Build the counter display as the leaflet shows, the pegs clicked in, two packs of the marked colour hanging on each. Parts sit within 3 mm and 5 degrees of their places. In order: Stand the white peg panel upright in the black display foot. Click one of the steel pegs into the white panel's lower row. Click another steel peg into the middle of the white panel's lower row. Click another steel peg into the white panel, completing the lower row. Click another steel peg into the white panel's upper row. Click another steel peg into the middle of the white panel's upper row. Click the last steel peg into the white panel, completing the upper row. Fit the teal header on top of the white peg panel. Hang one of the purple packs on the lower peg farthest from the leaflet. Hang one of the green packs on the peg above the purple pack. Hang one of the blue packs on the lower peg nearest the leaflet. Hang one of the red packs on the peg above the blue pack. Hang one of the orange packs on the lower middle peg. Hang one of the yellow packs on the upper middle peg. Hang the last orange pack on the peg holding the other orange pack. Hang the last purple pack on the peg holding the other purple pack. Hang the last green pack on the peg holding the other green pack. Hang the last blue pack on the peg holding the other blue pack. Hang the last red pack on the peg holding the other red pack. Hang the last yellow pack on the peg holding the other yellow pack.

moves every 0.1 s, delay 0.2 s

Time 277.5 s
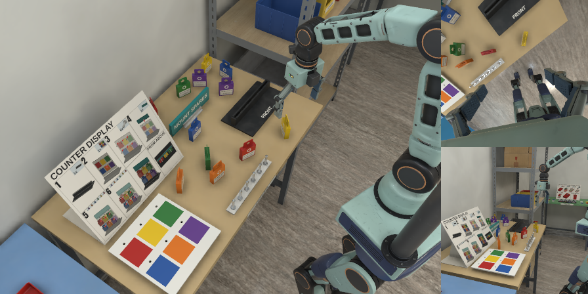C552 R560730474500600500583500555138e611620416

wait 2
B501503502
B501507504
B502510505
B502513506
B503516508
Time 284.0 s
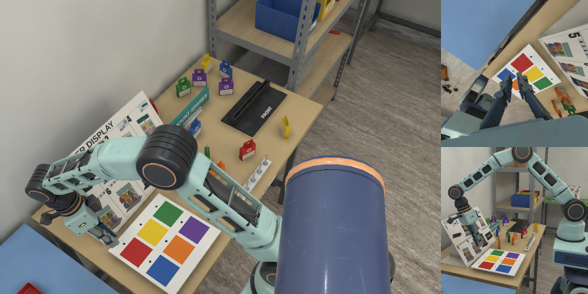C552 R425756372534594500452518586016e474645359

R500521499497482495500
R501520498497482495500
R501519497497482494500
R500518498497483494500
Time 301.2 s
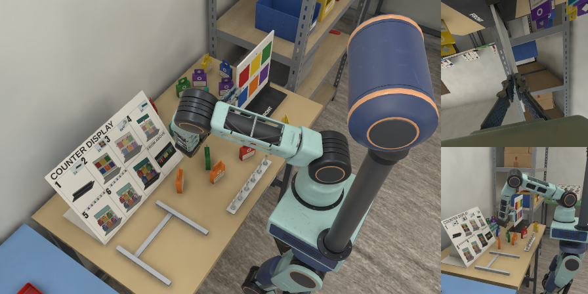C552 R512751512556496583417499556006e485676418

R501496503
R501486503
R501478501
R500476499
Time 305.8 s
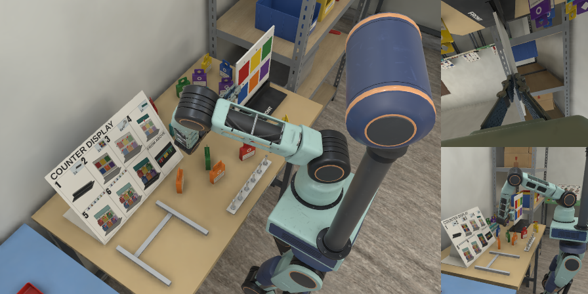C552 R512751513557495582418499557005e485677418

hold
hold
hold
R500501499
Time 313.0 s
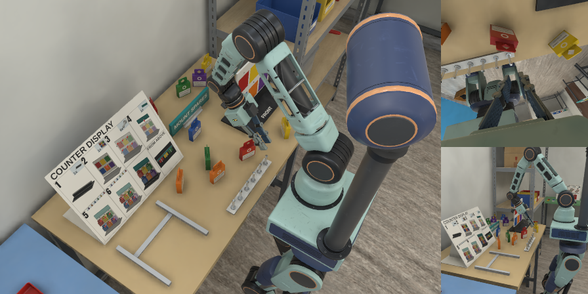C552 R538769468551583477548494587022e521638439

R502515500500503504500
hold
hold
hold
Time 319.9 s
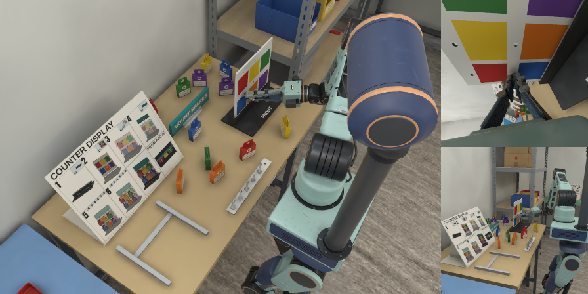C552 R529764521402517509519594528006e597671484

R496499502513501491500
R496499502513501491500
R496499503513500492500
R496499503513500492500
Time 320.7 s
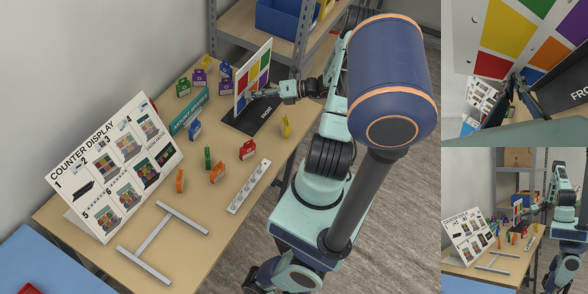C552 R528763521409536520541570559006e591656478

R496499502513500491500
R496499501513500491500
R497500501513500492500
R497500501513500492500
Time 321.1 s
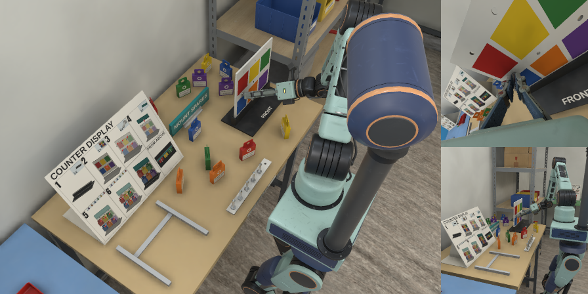C552 R527763521414543527549552571006e588650474

R497500502511499493500
R497500501508499495500
R500500500
R502500498
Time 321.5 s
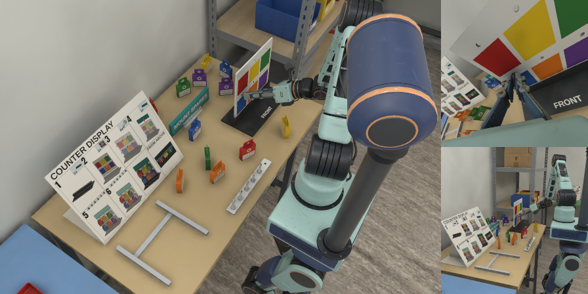C552 R527763520418547534553535578006e587647471

R503500498
hold
hold
R501500499500500499515
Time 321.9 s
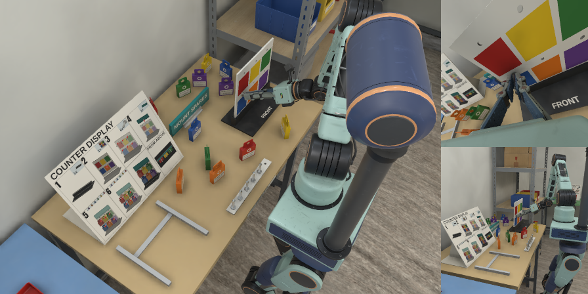C552 R527763520419547535553534578006e587647471

hold
hold
hold
hold
hold
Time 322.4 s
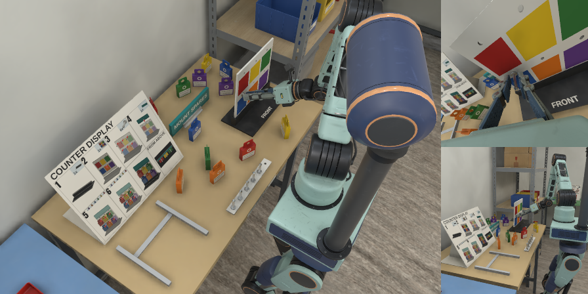C552 R528763520419547535553533578022e587646471

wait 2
R513500491
R526498482
R531489473496501498500
R527480468491501496500
R521476466487500493500
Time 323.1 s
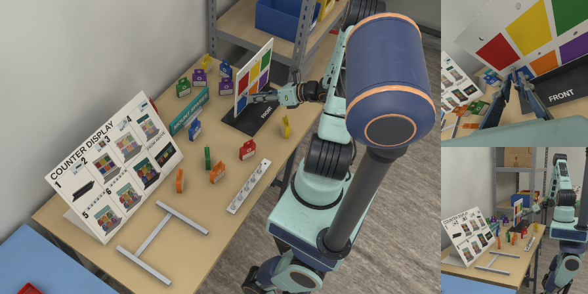C552 R533763516419547535553533578022e589645469

R516478468485500490500
R508486473484500488500
R501495477485500487500
R497503481486499486500
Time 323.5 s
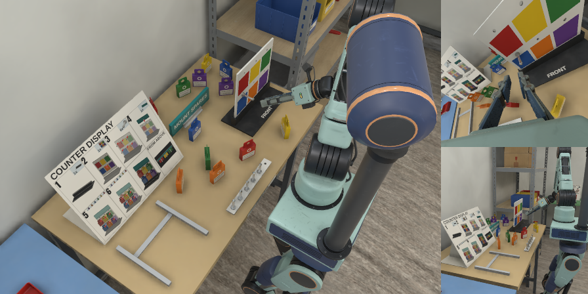C552 R544753500427563525559541569022e582628448

R496507483486499485500
R493509485487499485500
R492511486487499484500
R492512486488499484500
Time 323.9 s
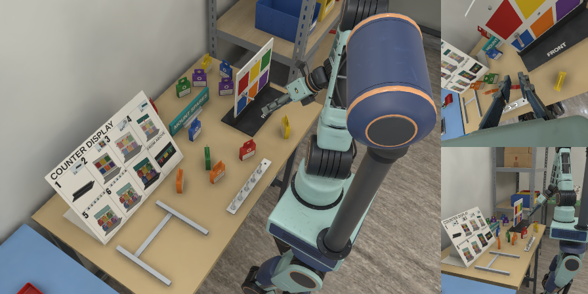C552 R543754492442581510568541561022e573623440

R492512487488500485500
R492512486488500485500
R492512485488500485500
R493512483488500484500
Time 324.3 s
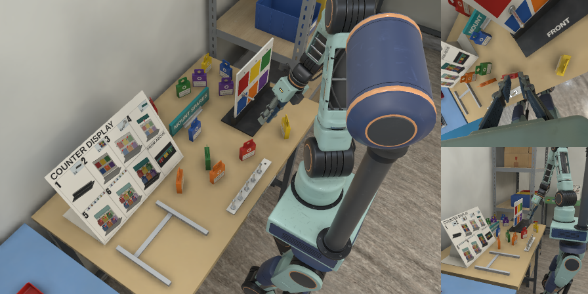C552 R539760486462592494576535554022e565624441

R494512482489500484500
R494513480489500484500
R494513478490501484500
R495513475490501484500
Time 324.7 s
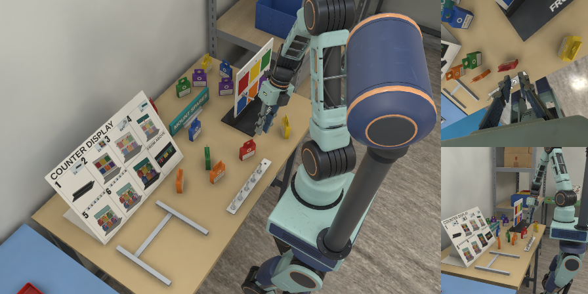C552 R536765478485596477583525550022e554627445

R497512473490501484500
R498513472491500483500
R498515472492500484500
R498518479494501488500
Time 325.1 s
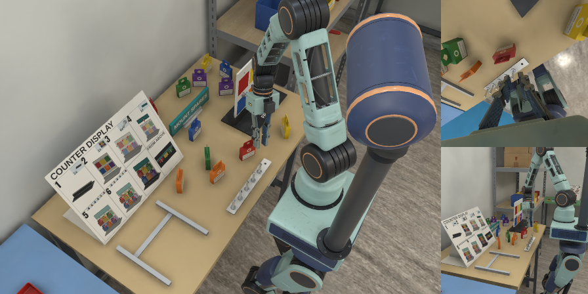C552 R535770468508593463588511546022e540633449

R499518487496501493500
R500511494498500497500
hold
R500500500
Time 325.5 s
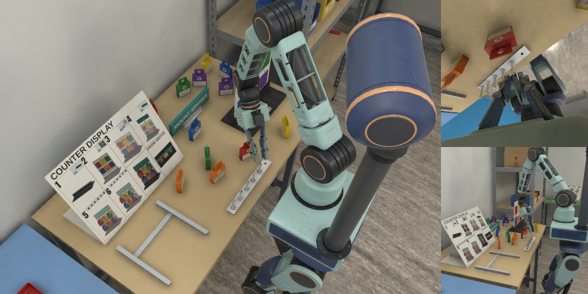C552 R534778459522587456589500545022e531640453

hold
hold
hold
hold
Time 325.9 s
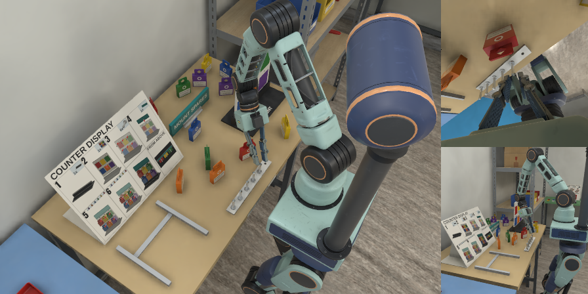C552 R534778459522587456589500545022e531640453

hold
R499510500
R499520500
R500522500
R500518501
R500514500
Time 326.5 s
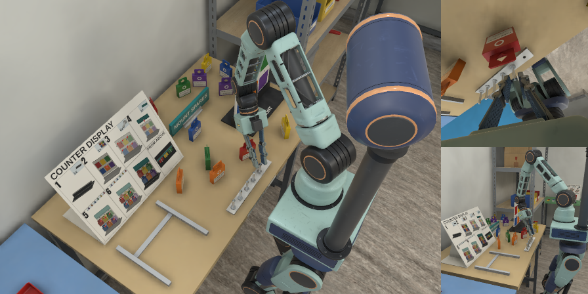C552 R534785459522587456589500545022e529644457

R500512500
hold
R500502500
R500500500500500500478
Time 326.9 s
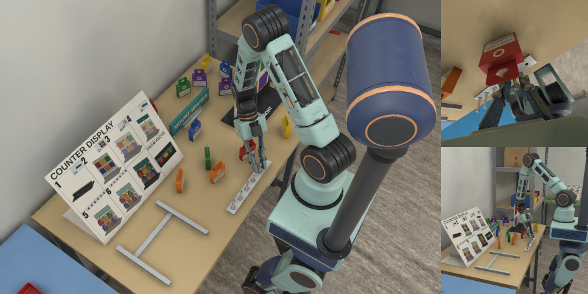C552 R534789460523587456589500545022e527648460

hold
hold
hold
hold
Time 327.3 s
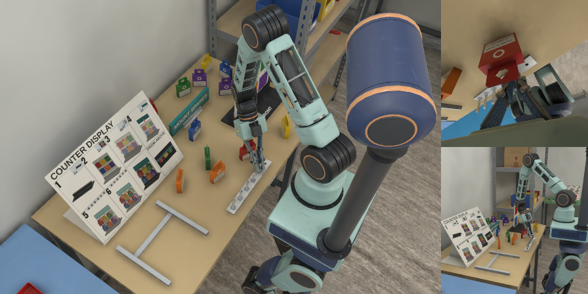C552 R534789460523587456589500545007e527648460

hold
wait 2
R502487505502501502500
R504473512504501504500
R509467523507502508500
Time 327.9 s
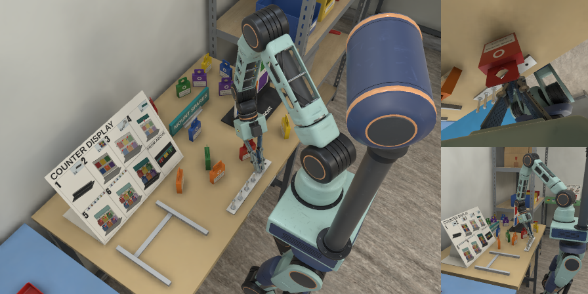C552 R534789460523587456589500545006e527648460

R512469532509503512500
R514471537510504514500
R514471540511504515500
R512472541511504515500
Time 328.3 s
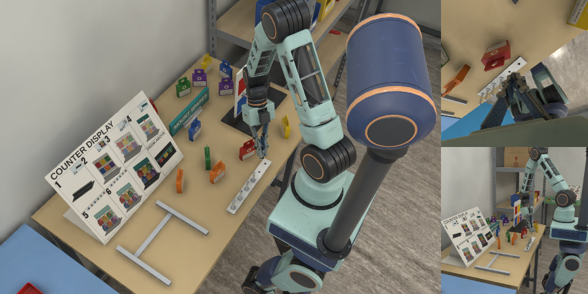C552 R538775471508594466590508542006e544633451

R509475541510504515500
R506478542509504516500
R504480543508504517500
R502484542507504517500
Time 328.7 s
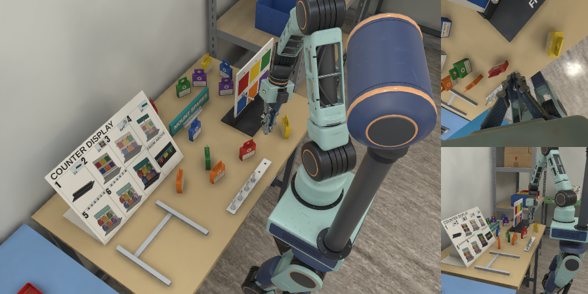C552 R542765486487597479590521539006e556628448

R500488540506504518500
R500492536506504518500
R501496530505504518500
R502499525505504519500
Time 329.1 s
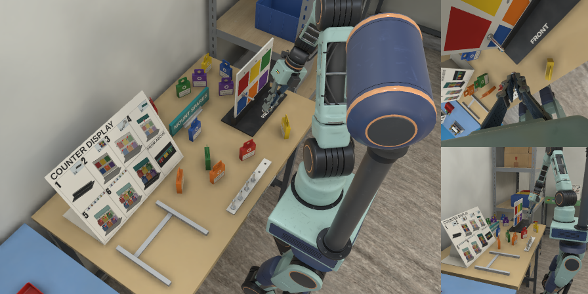C552 R543757506458590491583542537006e569630454

R503502524505504520500
R503504521505504519500
R503506518504503519500
R504508516504503519500
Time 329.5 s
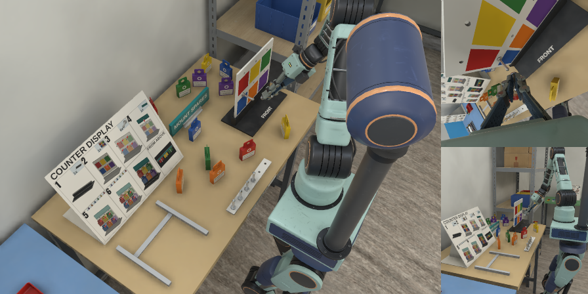C552 R544757518435576500570561537006e581638463

R504509515504503519500
R504508515504503519500
R504508515504503519500
R503508515504503518500
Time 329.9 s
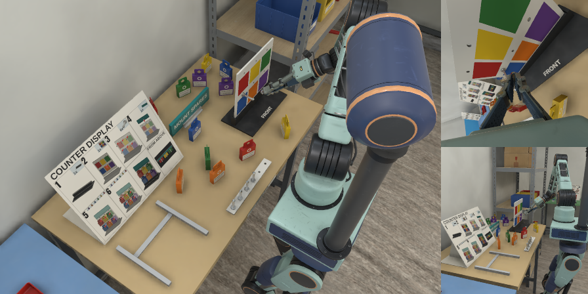C552 R546760525416554507552576538006e595652473

R501508516504502517500
R494506516503502513500
R489504514501502508500
R492502508500501503500
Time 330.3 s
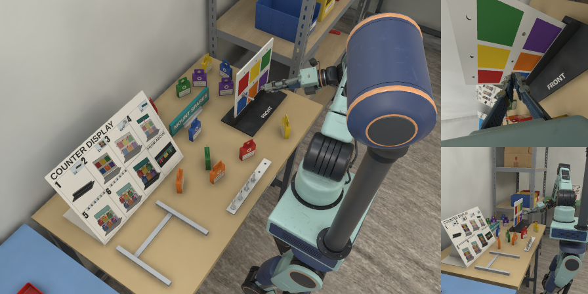C552 R547763532405530511532585542006e605669480

hold
hold
hold
hold
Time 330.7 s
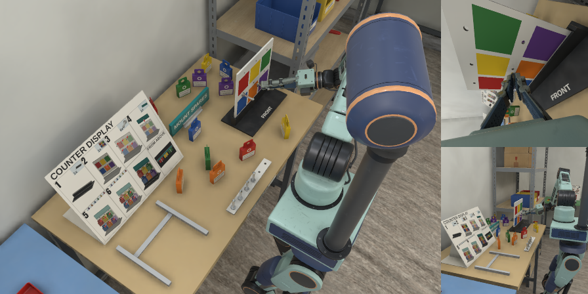C552 R544764535404525513528586542006e605671481

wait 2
R494500504
R488500507
R488500507
R492500505501500500500
